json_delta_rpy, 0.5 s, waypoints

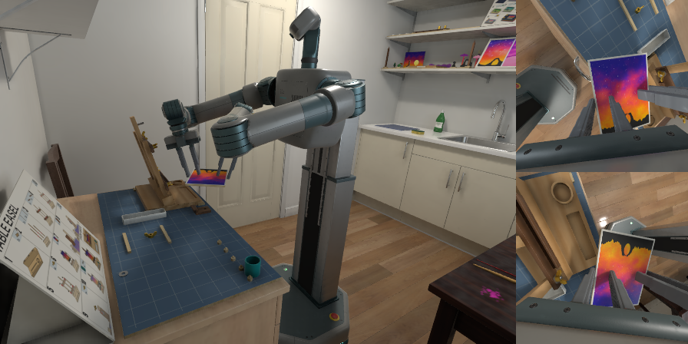R 482 -153 950, -24 12 -96, -85 45 27, 33. L 373 -94 947, 24 -12 -96, 85 -45 27, 33. Base. Camera 830 927 1324, -49 -81 -31, -86 50 5

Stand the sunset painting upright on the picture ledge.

{"right": {"position": {"x": -5.5, "y": 4.5, "z": -0.6}, "rotation": {"roll": 0.5, "pitch": 1.2, "yaw": 0.4}, "grip": 0.23}, "left": {"position": {"x": 5.3, "y": -0.8, "z": 1.3}, "rotation": {"roll": -0.8, "pitch": -1.3, "yaw": 0.2}, "grip": 0.23}, "base": {"forward": -17.2, "left": -68.2, "turn_left": -11.4}}
